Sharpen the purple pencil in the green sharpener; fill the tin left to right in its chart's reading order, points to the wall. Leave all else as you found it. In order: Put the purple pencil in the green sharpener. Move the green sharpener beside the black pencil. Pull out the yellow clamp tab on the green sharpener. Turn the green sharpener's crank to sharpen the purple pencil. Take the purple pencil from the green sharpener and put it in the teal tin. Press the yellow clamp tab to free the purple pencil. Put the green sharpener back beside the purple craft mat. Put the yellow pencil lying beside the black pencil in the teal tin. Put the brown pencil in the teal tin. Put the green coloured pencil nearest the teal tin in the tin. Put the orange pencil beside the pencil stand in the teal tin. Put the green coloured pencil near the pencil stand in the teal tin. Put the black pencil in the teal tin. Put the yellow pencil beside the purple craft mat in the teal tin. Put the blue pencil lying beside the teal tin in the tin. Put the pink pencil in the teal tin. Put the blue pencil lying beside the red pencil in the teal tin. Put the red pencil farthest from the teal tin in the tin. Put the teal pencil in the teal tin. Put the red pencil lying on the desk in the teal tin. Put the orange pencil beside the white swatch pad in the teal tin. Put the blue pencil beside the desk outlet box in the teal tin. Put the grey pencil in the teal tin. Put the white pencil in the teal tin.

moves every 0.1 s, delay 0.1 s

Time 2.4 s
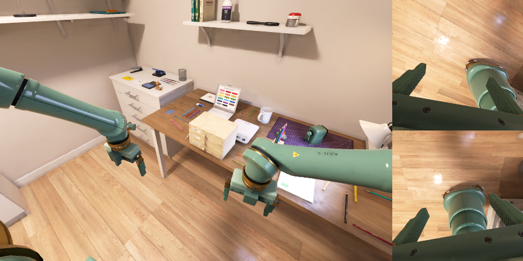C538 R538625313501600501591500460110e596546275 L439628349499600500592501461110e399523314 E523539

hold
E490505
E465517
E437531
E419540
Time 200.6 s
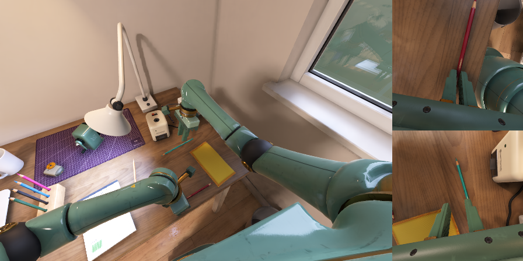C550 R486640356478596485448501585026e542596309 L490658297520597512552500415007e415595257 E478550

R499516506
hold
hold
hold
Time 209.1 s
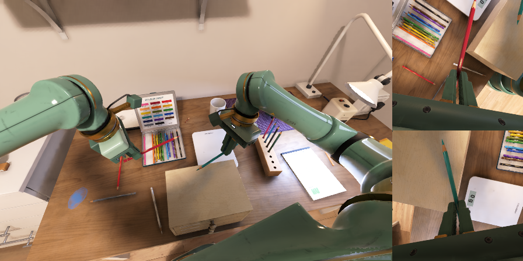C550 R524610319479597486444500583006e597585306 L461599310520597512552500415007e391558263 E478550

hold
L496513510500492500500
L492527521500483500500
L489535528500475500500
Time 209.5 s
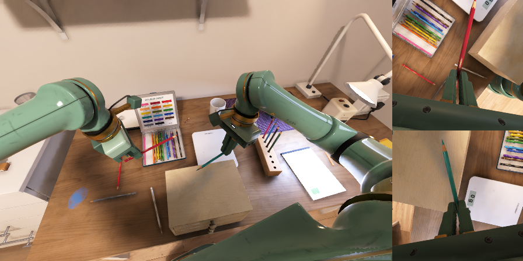C550 R524610319479597486444500583006e597585306 L459603313519597513559500419007e391560263 E478550

L488538532501468500500
L488540532501462500500
L488538531501460500500
L486538531501460501500
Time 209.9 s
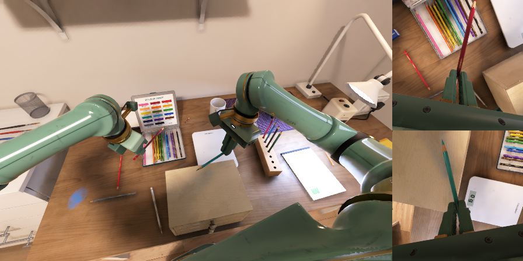C550 R524610319480597486444500583006e597585306 L455620327510597520591499458007e396567264 E478550

L486540531502461501500
L487540530502466501500
L489539527501472500500
L492536519501482500500
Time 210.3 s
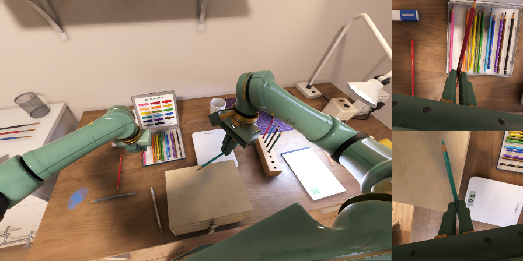C550 R524610319480597486444500583006e597585306 L449637340497597522599500510007e406574269 E478550

L495530511501491501500
L497517505
L499505501
L500500500501500500500
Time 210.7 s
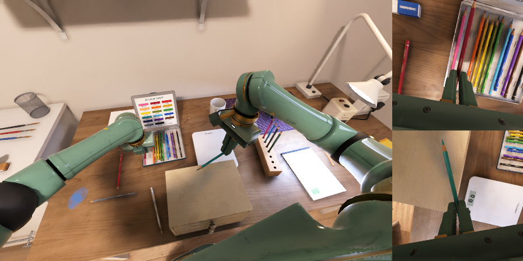C550 R524610319479597486444500583006e597585305 L447648345494597522597501523007e414579271 E478550

hold
hold
L500507498
L500514498
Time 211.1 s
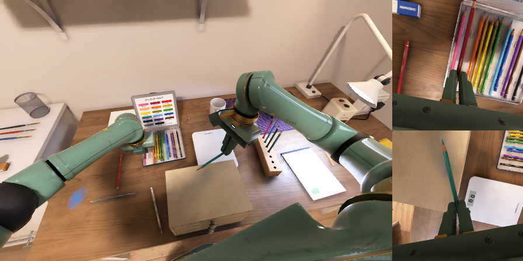C550 R524610319479597486444500583006e597585305 L447648345494597523597501523007e414579270 E478550

L500516498
L501514498
L500509498
L499503499500500500514
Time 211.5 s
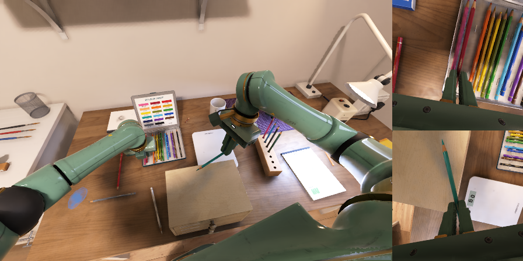C550 R524610319479597486444500583006e597585305 L447655344494597523597501523007e416582270 E478550

L499500499500500500506
hold
hold
L500500500
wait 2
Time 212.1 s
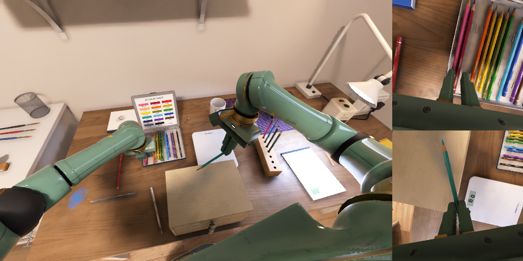C550 R524610319479597486444500583006e597585306 L447655344494597523597501523013e416582269 E478550

R486506507500508500500 L499486499502501500500
R472512516500518500500 L496473499504501500500
R462516520500527500500e466519505 L490472497508503501500
R458518522501534500500e462521502 L485476494513505503500
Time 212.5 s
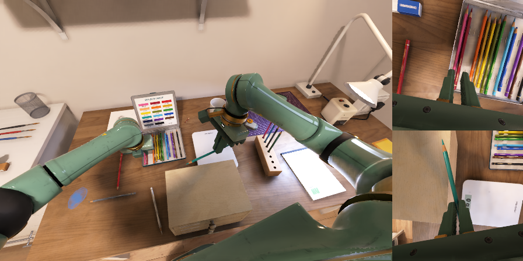C550 R516614323478597489459501591006e592588307 L446648344494596527598500522013e412581268 E478550

R458519522501539500500e461519500 L480482490517506503500
R460518523502541500500e462517499 L477487489520507503500
R461517523502542500500e461515498 L476491488520507502500
R462517524501543501500e459512498 L476494487519506502500
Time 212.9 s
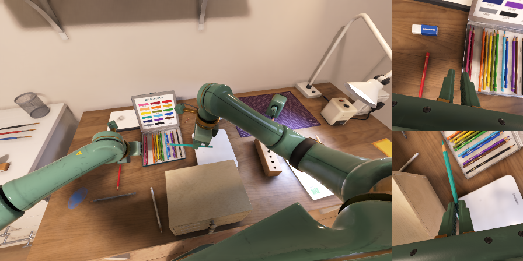C550 R498622333476597503517501599006e575595308 L437641340493585552599500512013e397581257 E478550

R462518523501543501500e457509497 L477495487517505501500
R463519522501543500500e455506496 L480497488513505501500
R462520522501542500500 L488498493507503501500
R462521522502540500500
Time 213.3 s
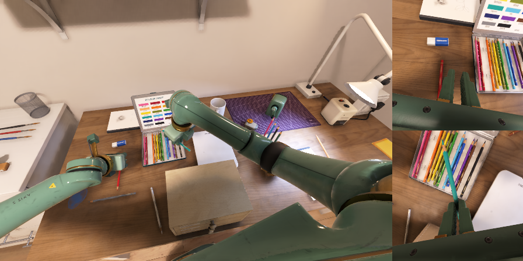C550 R481631344483597517573501569006e556599308 L427639335497572569600500505013e386582241 E478550

R465523521502536500500 L500500500
R469525519502529501500
R477527514502519501500
R487527508501510501500
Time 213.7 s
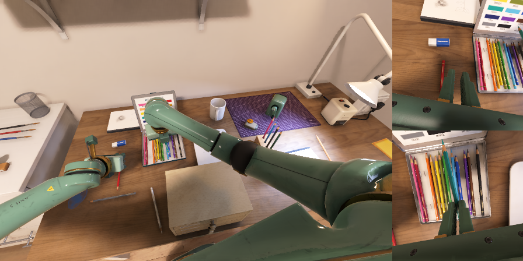C550 R466641353494597523596499527006e535596306 L427639334497571570600500505013e386582240 E478550

R495517503
hold
R500500499
hold
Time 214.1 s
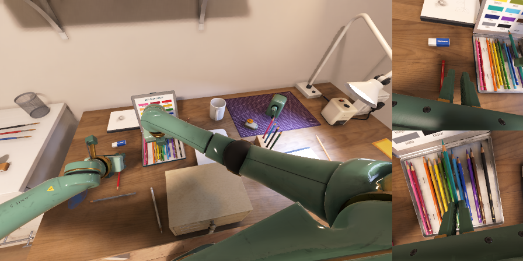C550 R464647354495597524598500521006e530594306 L427639334497571570600500505013e386582240 E478550

hold
hold
R500507500
R500515500
R500517499
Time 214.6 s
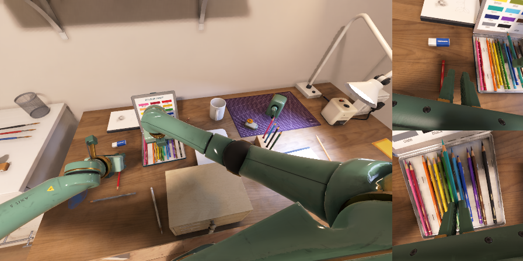C550 R464650354495597524598500521006e530595305 L427639334497571570600500505013e386582240 E478550

R500514499
R500509499
R500504499500500500514
R500501499500500500506
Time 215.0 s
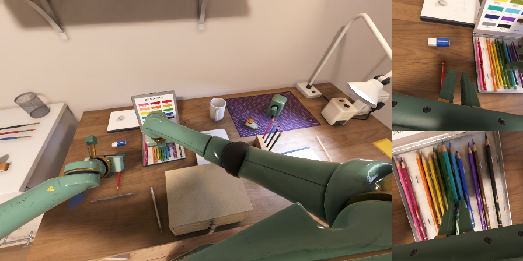C550 R464655354495597524598500521006e529595305 L427639334497571570600500505013e386582240 E478550

hold
hold
hold
hold
R505479500 L498502502495499499500
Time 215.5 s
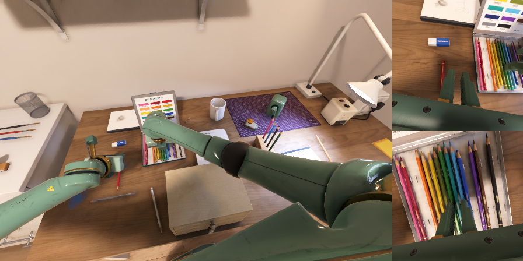C550 R464656354495597524598500521012e529595304 L427639334497571570600500505013e386582240 E478550

R513459501 L495505505490498499500
R528454503e527505506 L494506506486497500500
R542457504 L494507504482496499514
R548467503 L494507503480496498500
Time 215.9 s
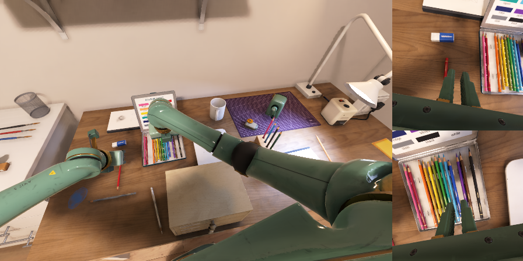C550 R472639355494597525598500521012e536597306 L425642336495582557600500508015e387579245 E478550

R544478501 L494507502479496498500
R526489500 L494506502479496498500
R509497501 L494506502480496497500
L494506502480496497500
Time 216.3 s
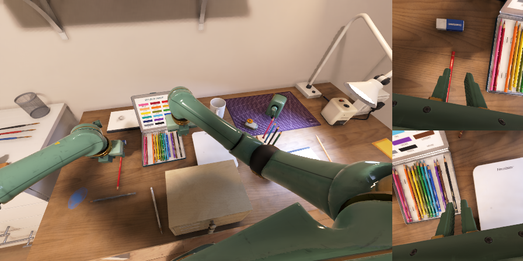C550 R486631355494597524598501522012e549600306 L422645338495596529599500514027e392575257 E478550

L494505502481496497500
R501499499 L495503503484496497500
L496503503488497498500
L497502502
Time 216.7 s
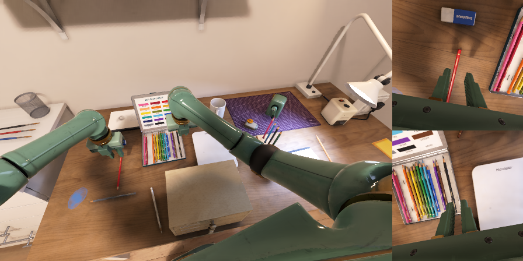C550 R487632355495597524598500521012e549600306 L420648339500600503598500520027e403573268 E478550

L499500500498500500500
hold
hold
L499511501
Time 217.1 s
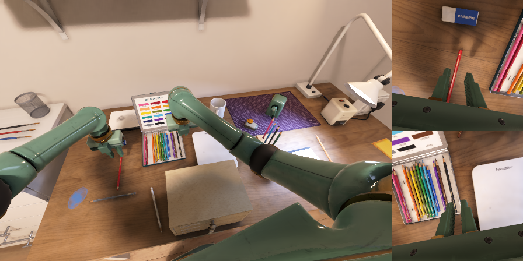C550 R487632355495597524598500521012e549600306 L419648339500600499598500520027e408572271 E478550

L498522502
L499525501
L499521500
L499513500
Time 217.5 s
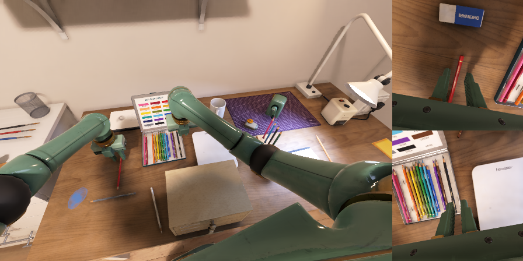C550 R487632355495597524598500521012e549600306 L419657340500600498598500520027e413575272 E478550

L500506500
hold
hold
hold
L500499500500499500474
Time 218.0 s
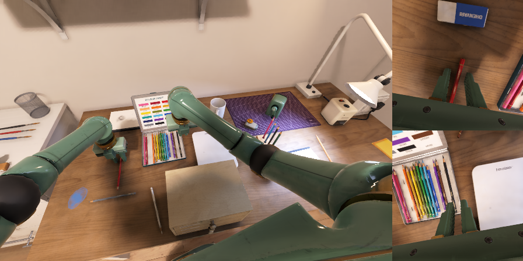C550 R487632355495597524598500521012e549600306 L419659340500600499598500520027e416577273 E478550

hold
hold
hold
L500500499
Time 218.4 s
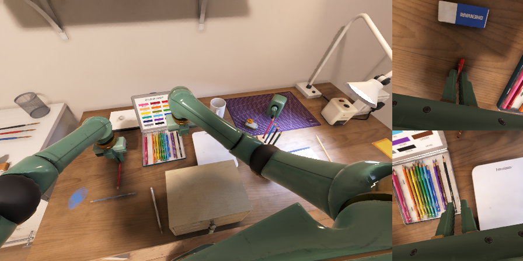C550 R487632355495597524598500521012e549600306 L418659340500600499598500521007e416577273 E478550

hold
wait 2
L501487500501504501500
L502476499501510501500
L502474498500521501500
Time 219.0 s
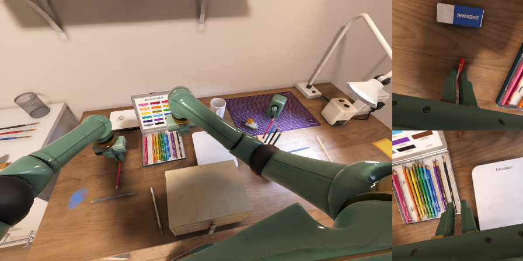C550 R487632355495597524598500521012e549600306 L419656340499600500599501516007e414576272 E478550

L504478500499532502500e489489500
L507482501500540503500e493490501
L509485501500544502500e494494499
L510487501501545502500e495497499
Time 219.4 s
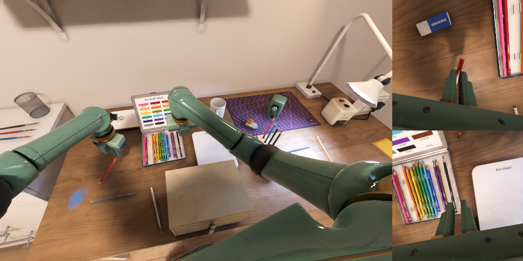C550 R487632355495597524598500521012e549600306 L421647340496600501594504466007e408572271 E478550

L512490502501546502500e497498499
L514492503502546502500
L515495503503545502500
L515496502503545501500
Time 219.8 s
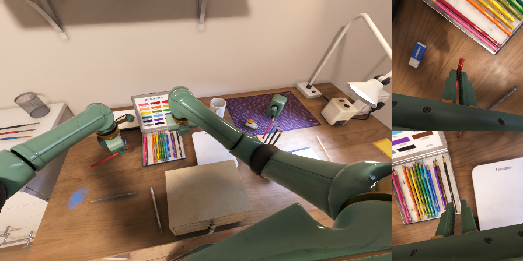C550 R487632355495597524598500521012e549600306 L426643340496600507549508413007e406571270 E478550

L514497502503545501500
L515498502503546500500
L516498502503546499500
L517499502503546499500
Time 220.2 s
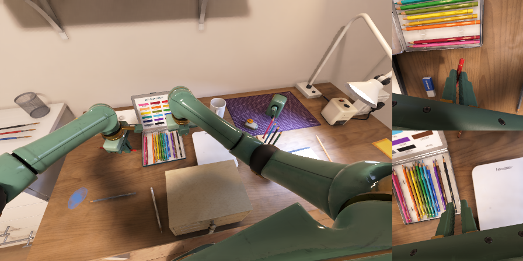C550 R487631355495597524598500521012e549600306 L432642341502599512482512402007e406573269 E478550

L517501501503546499500
L518502501502546498500
L519502501502545498500
L519503501502541498500e514500508
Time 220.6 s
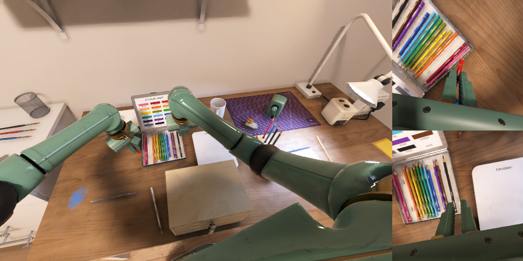C550 R487631355495597524598500521012e549600306 L440643342513599510424517437007e409575270 E478550

L518505501502535498500
L515511501501523499500
L512517501500511499500
L507512501500504500500
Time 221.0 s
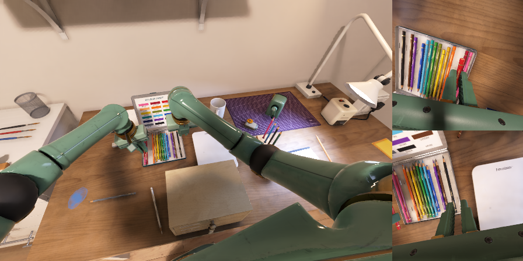C550 R487632355495597524598500521012e549600306 L447647343519598505405520476007e416576273 E478550

hold
L500500500501500500500
hold
hold
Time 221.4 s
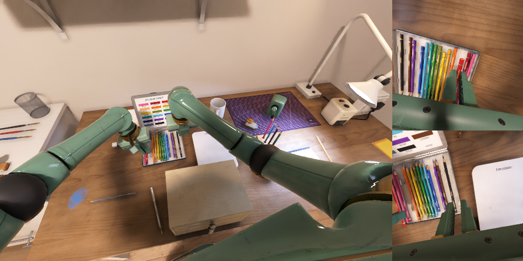C550 R487632355495597524598500521012e549600306 L448649344519598505405520478007e419577274 E478550

L501506500
L502512500
L501514500
L500512500
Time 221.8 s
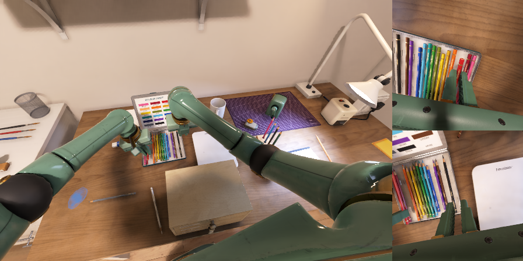C550 R487632355495597524598500521012e549600306 L448653344519598505405520478007e421578274 E478550

L500507500
L500503500500500500514
L500501499500500500506
hold
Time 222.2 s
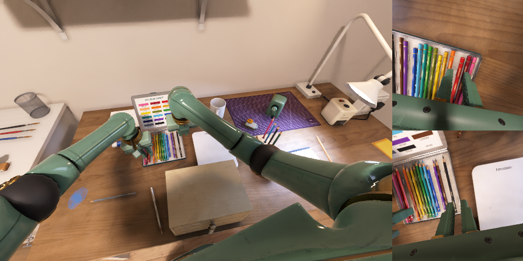C550 R487632355495597524598500521012e549600306 L448656344519598505405520478021e423579274 E478550

L500499500
hold
hold
hold
R518499501501495500500 L500483499
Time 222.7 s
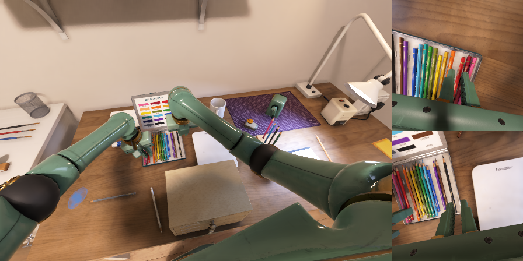C550 R487632355495597524598500521012e549600306 L448656344519598505405520478013e423579274 E478550

R538500502502488501500 L499466499
R552500501503482502500 L499454499
R559500499503477502500 L499449499500499500500
R560499492503472502500 L498451499e481476503
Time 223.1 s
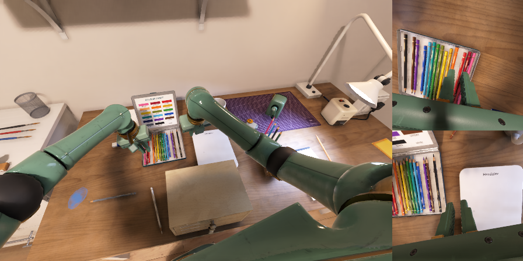C550 R501632356489596526593500537012e565601304 L448643344519598505405520478013e416575274 E478550

R556499484504470502500 L498460499499499500500
R552499475504469503500 L499477499
R548500466503468504500e565480464 L500492499
R539500456502469504500e557478460
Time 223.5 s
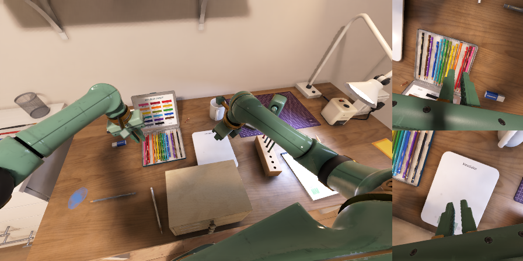C550 R526631349475594524568500573012e596597294 L447627344519598506405519476013e410567274 E478550

R530501448502470504500e548475458
R526504443501473504500e540475455
R523509445500478503500e530481453
R517519457500485502500
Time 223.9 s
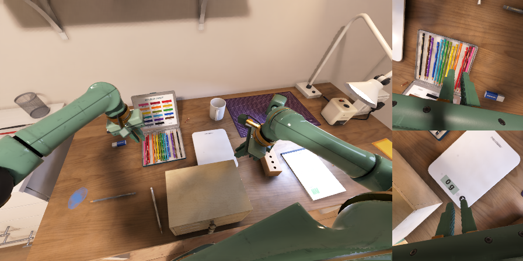C550 R541632327461591513530500595012e617586275 L447627344519598505405520476013e410567275 E478550

R510527472500491501500
R505520486
hold
hold
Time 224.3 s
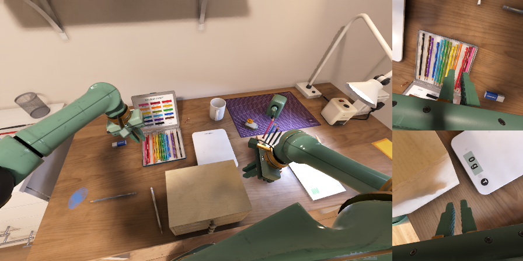C550 R546641314457590507515500599012e621586262 L447627344519598505405520476013e410567275 E478550

hold
R500500499
B500497500
B499493500
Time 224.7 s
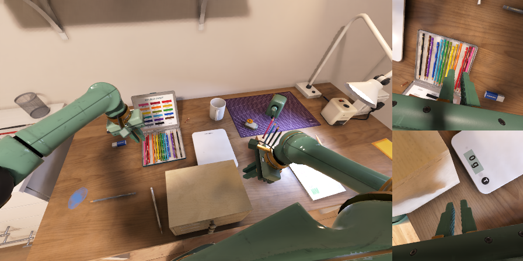C550 R546641314458590507515500599012e621586261 L447627344519598505405520476013e410567274 E478550

B498489500
B498485500
B498482500
B497479499
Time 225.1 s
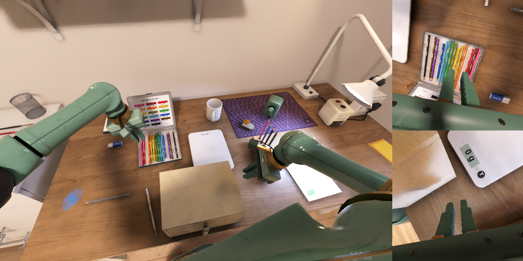C550 R546641314458590507515500599012e620586261 L447627344519598505405520476013e409567274 E478550

B497475499
B497472500
B496469500
B495466499
